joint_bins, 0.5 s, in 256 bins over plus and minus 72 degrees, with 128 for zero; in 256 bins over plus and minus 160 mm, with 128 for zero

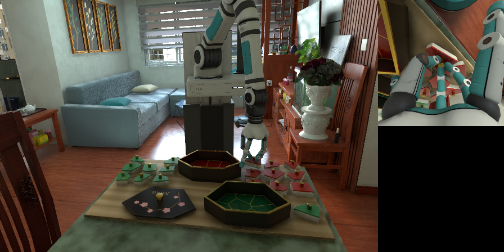R joints -26 40 128 0 12 -46, 405 168 62, 1 0 -100, 31 95 0, 11, tips 0 -13 146, 107 -35 135, 8 11 146, -8 11 147, -107 -35 134. Torso joints 719. Base. Camera 1360 -49 514, -95 -5 -31, -3 100 -5

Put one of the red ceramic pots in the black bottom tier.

133 110 135 131 140 140 0 128 128 128 128 128 128 128 128 128 128 128 128 132 129 131 128 128 128 128
